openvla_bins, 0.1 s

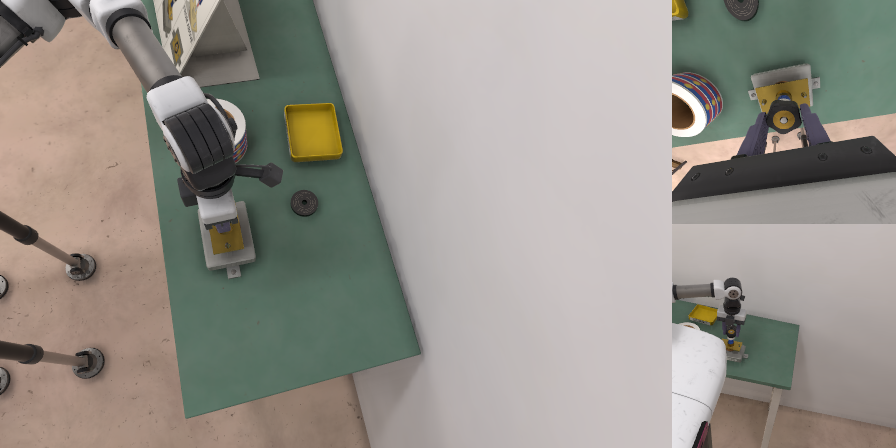R -191 -20 703, -15 35 92, 29 91 -30, 44. Camera 805, 15 -35 -92

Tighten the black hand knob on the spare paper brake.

129 128 128 122 143 168 75
